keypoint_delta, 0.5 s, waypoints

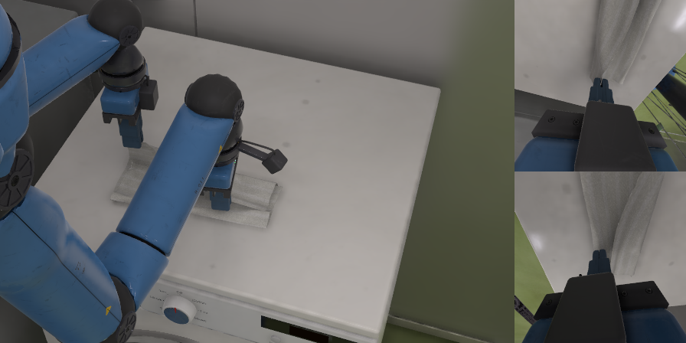R -50 932 799, 1 100 8, 14 -8 99, 0. L -192 885 889, 0 100 0, -14 0 -99, 2. Camera 1820, 0 73 68, 100 -1 0

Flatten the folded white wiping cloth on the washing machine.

R493505500495500476496503486 L500495501499501496500501505
